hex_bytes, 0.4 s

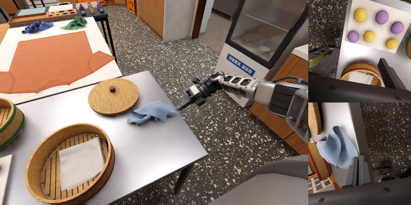R 117 532 443, -76 62 -21, 56 78 27, 2. L -486 280 4, 0 100 0, -43 0 90, 80. Base. Head -24 48. Camera 1322, 0 74 67, 100 0 0

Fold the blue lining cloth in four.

8047927C47AC7F5807FFF7BF81F8007F97ED80046C800800800800800
